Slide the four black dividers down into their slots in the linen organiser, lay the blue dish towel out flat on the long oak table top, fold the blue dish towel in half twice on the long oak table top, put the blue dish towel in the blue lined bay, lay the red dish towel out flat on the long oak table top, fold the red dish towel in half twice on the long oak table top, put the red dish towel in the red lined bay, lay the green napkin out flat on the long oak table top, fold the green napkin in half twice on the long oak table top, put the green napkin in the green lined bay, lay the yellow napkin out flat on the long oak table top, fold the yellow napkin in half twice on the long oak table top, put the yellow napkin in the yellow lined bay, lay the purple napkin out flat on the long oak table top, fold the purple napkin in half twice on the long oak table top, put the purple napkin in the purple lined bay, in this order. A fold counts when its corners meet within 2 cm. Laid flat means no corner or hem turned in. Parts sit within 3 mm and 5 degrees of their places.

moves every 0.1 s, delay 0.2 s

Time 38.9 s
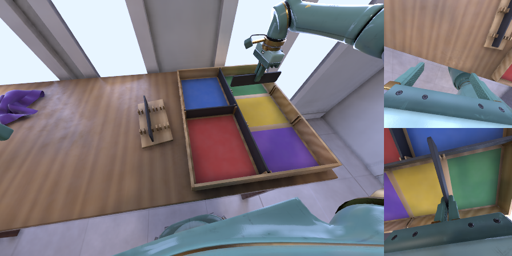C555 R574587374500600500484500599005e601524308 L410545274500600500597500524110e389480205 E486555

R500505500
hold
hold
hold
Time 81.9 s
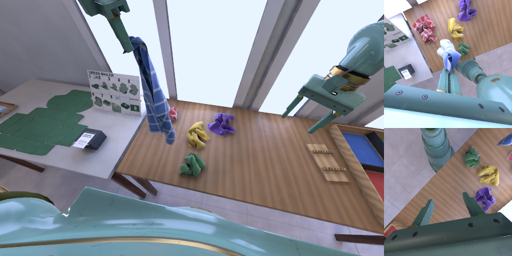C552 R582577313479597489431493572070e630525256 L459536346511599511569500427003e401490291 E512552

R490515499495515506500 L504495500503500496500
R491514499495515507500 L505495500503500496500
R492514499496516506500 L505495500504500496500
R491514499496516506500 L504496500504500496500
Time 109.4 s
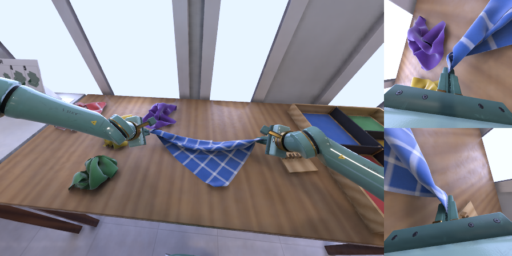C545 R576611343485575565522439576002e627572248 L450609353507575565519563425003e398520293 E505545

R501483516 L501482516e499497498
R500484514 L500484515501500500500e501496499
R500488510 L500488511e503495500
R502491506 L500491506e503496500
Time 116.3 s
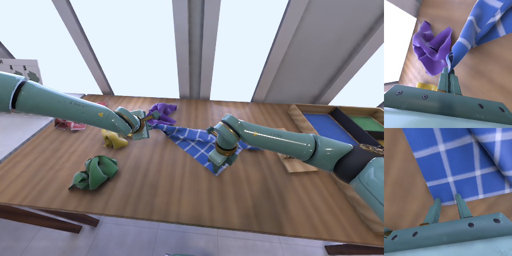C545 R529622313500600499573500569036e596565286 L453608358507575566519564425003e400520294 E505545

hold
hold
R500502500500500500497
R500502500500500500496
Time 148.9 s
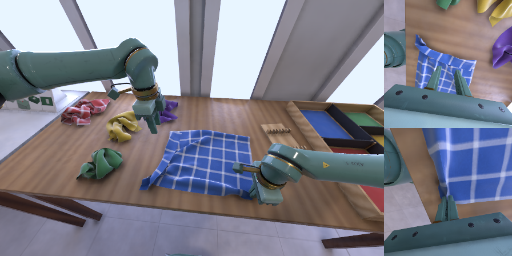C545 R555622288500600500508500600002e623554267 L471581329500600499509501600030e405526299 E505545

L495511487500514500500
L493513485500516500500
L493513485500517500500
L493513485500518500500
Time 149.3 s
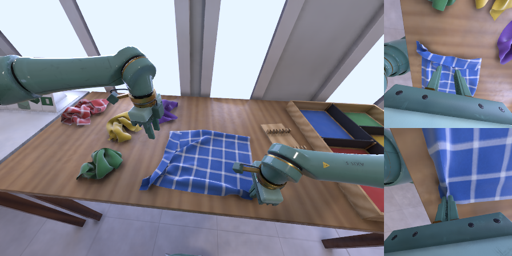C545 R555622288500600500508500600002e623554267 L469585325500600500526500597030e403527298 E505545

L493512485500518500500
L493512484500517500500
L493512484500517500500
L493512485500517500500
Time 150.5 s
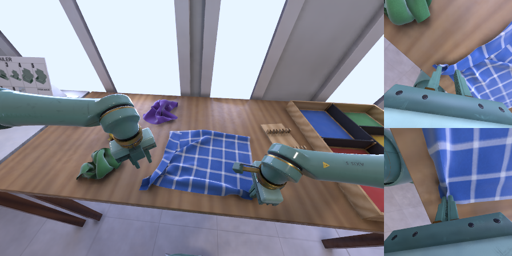C545 R555622288500600500508500600002e623554267 L460602306500600500587500549030e391533290 E505545

L494513484499517500500
L494512485500516500500
L495510486500516500500
L496508490500512500500
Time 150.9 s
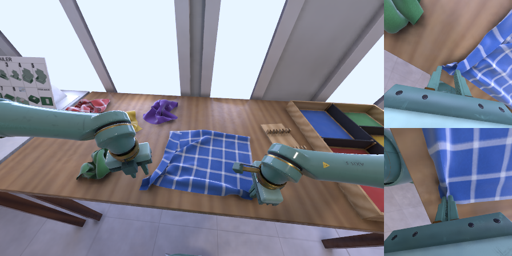C545 R555622288500600500508500600002e623554267 L457608299499600500597501524030e389535288 E505545

L497505493500507500500
L499502496500503500500
hold
hold
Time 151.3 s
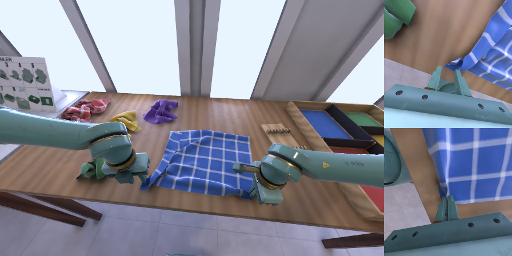C545 R555622288500600500508500600002e623554267 L456611295500600500600500509030e387536287 E505545

hold
L500502500500501500496
L501505499500502500500
L502510498500503500500
L503513498500504500500
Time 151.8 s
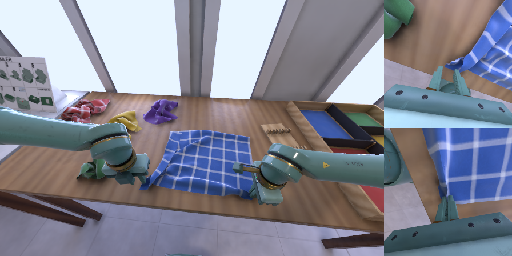C545 R555622288500600500508500600002e623554267 L456612295500600500600500508026e387536287 E505545

L504515498500505500500
L504514497500505500500
L503511498
L501507499
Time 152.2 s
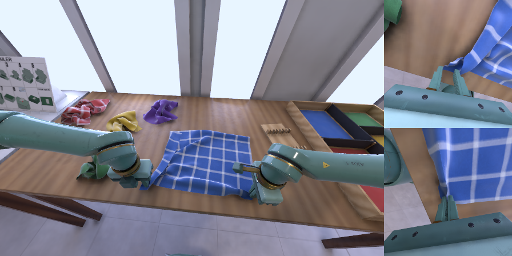C545 R555622288500600500508500600002e623554267 L457618294499600500600501501026e389539289 E505545

L500505500
L500505500
L500505500
L500505500
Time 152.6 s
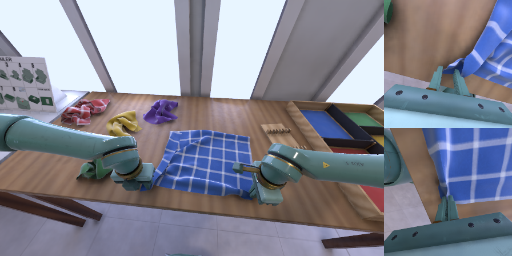C545 R555622288500600500508500600002e623554267 L458621294499600500600501500026e390541290 E505545

L500504500
L500503500
hold
hold
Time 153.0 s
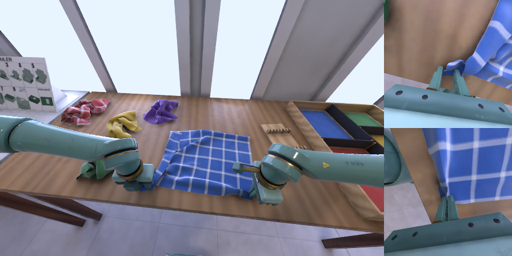C545 R555622288500600500508500600002e623554267 L458623295500600500600500500026e390542290 E505545

L500503500500500501497
hold
hold
L499503500500500500497
hold
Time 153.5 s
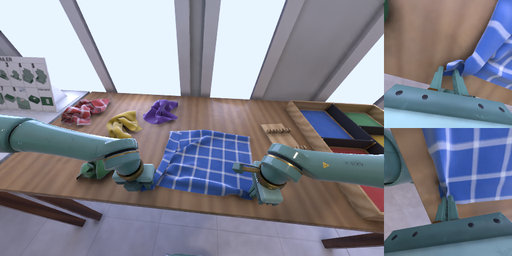C545 R555622288500600500508500600002e623554267 L458623295500600500600500499023e391542290 E505545

L499503500500500501497
hold
L498503500500499501497
hold
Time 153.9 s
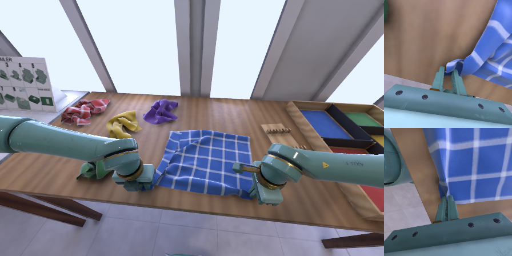C545 R555622288500600500508500600002e623554267 L458623295500600501600500499019e390543290 E505545

L499503499500500500497
hold
L498502499499500501497
hold
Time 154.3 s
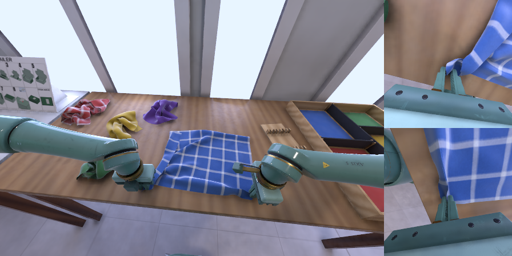C545 R555622288500600500508500600002e623554267 L458623295500600501600500499014e390543290 E505545

L499503500500499501497
hold
L499502500500500500497
hold
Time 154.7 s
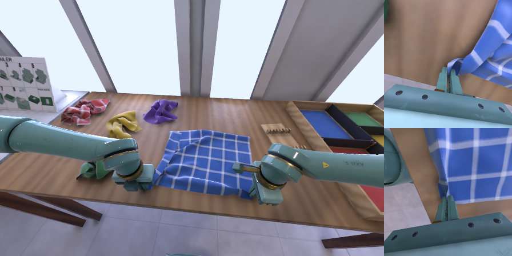C545 R555622288500600500508500600002e623554267 L458623295500600501600500500007e390543290 E505545

hold
hold
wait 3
R500495501 L500497500
R500489502 L502489501
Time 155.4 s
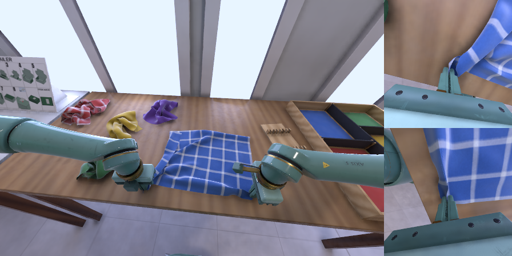C545 R555622288500600500508500600002e623554267 L458623295500600501600500500002e390543290 E505545

R499481503 L505477503
R499474503 L507468504
R499469504 L508463504
R499467505 L508461505
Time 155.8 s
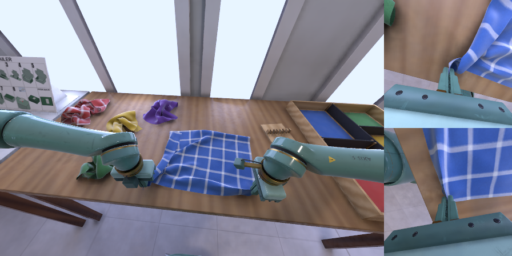C545 R555616289500600500508500600002e623552267 L459616295500600501600500500002e391540290 E505545

R500467506499500500500 L508462506
R500469506 L507464507499498501500
R499476506 L506473506500492501500
R499483505 L505483504500485500500
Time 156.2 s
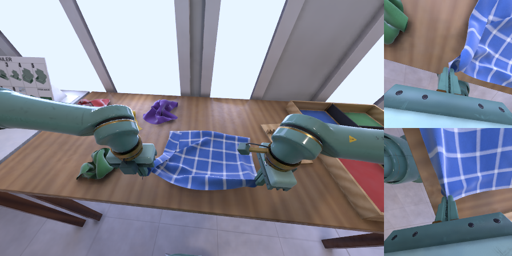C545 R555602292500600500508500600002e623544268 L463599298500600501600500500002e392531291 E505545

R499486504 L503487504500482499500
R499486504 L502487504500482500500
R500486504 L503487504500482500500
R500486504 L504488504500482500500
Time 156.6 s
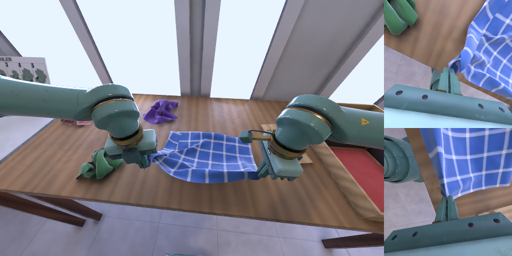C545 R554594294500600499508501600002e623540270 L465591300500600500598500522002e394527291 E505545

R499487504 L503488504500482500500
R499487505 L502488503500482500500
R499487505 L503488504500481500500
R499487504 L503488504500481500500
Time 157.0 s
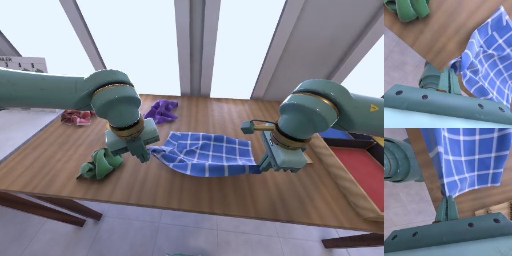C545 R554588296500600499508501600002e622537270 L466586302499600500588500548002e395525292 E505545

R500487504 L503487504501482500500
R500487503 L502487504501482500500
R500486503 L503487504500482500500
R499486504 L503487504500482500500
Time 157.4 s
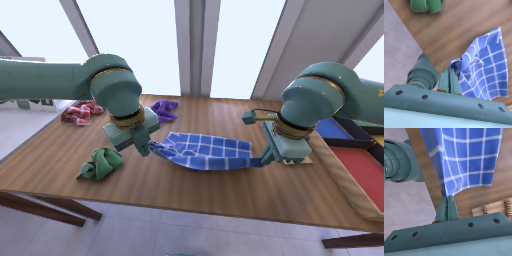C545 R554582298500600499508501600002e621533271 L467580304499600500571500570002e396523293 E505545

R499486505 L503488504500482500500
R499487504 L503488504500482500500
R499487504 L503487504500482499500
R499487504 L503487504500482500500
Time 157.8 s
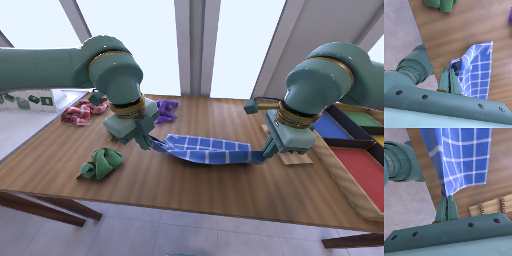C545 R554576300500600499508501600002e620530272 L469575306499600500549500587002e398522293 E505545

R499487503 L503487504501482500500
R500486503 L503488503501482500500
R500486503 L503488503500482500500
R499486504 L502488504500482500500
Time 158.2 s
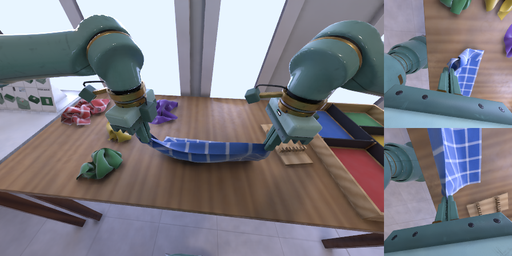C545 R553571302500600499508501600002e619527273 L470569308500600501523499597002e399520294 E505545

R499487504 L502488504500482500500
R500487503 L503487504500482500500
R500487503 L504487504500482500500
R500487504 L503487504500481500500
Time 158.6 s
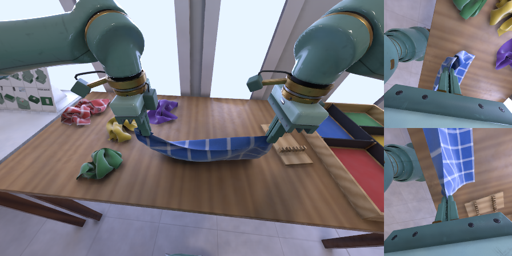C545 R553565304500600499508501600002e617523273 L471564309500600500496500600002e401518294 E505545

R500488504 L502488504501482500500
R499488504 L502488504501482500500
R500487505 L502487505500482500500
R500488504 L502488505500483500500
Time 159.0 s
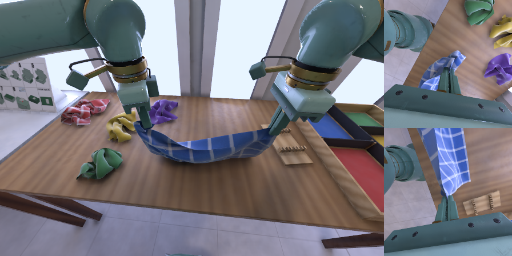C545 R553560305500600499508501600002e616520273 L473559311500600501468499595002e403515295 E505545

R500492502 L501493502500490500500
hold
hold
hold
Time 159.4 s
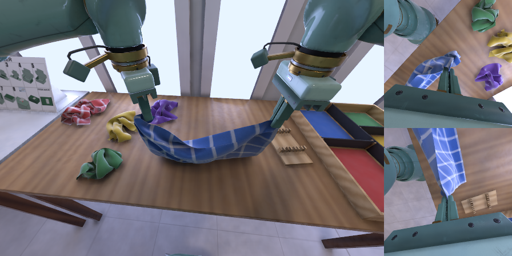C545 R553555307500600499508501600002e615517273 L473555313500600500450500587002e405513295 E505545

R500496502 L501495503500492499500
R500492505501500500500 L501491505500484499500
R500491506502500500500 L501491505501482498500
R501492505502500500500 L501493505501482498500
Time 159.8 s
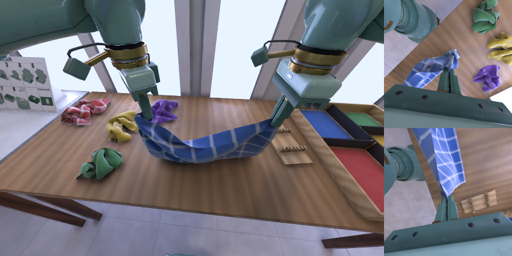C545 R553554308500600499508501600002e615517274 L474554314501600500443500582002e405513295 E505545

R501493504502500500500 L500493505500482497500
R501493504502500500500 L500492505500482497500
R501493505503500499500 L500492505501482497500
R501492506 L500493505501482498500
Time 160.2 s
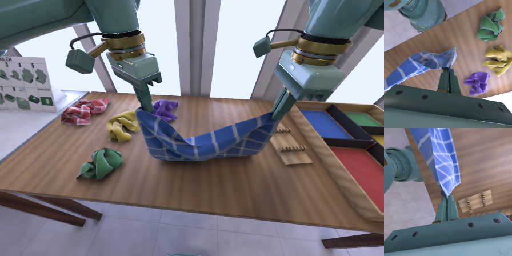C545 R553551310500600502508498600002e614515273 L474551317504600501423502564002e405513295 E505545

R501493506502500500500 L499494505500482498500
R501494505502500500500 L499494506500482497500
R501493506503500500500 L499494506501482497500
R501493506503500500500 L499494506501482497500
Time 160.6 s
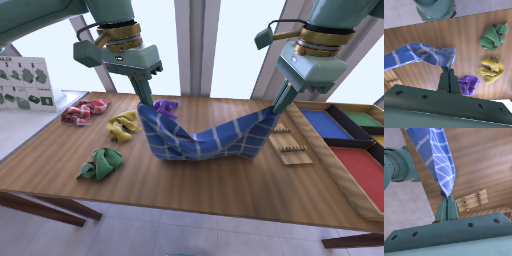C545 R554548313501600506508494599002e613513273 L474548319507600503409505540002e404514295 E505545

R501493506502500500500 L499493506501482497500
R501493506502500500500 L499493506501482497500
R501493506502500500500 L499493506500482498500
R501494505503500499500 L499493506500482498500
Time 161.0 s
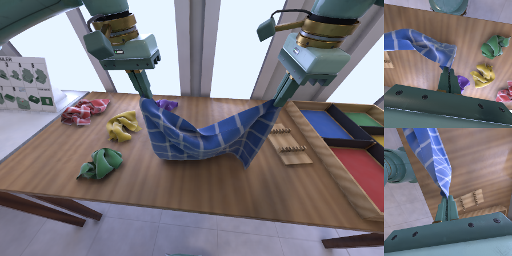C545 R554546316501600509508491599002e612511273 L473545322510599507401509514002e404514295 E505545

R501494506503500499500 L499493505501482497500
R501493506502500500500 L499493505501482497500
R501493506502500500500 L499493506500482497500
R502493506503500500500 L499493506500482497500
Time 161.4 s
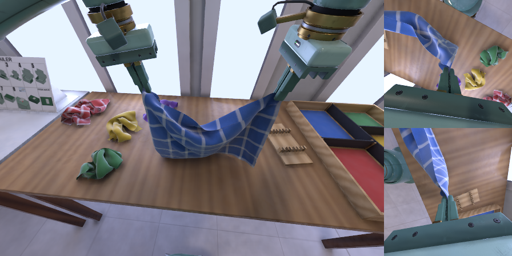C545 R555543319502599513508487599002e612510273 L473542325512599511402513486002e404514294 E505545

R502493506503500500500 L499494506501482498500
R501493506 L498494506501482498500
R500493506502500500500 L498493506501482497500
R500493506503500500500 L498493506501482497500
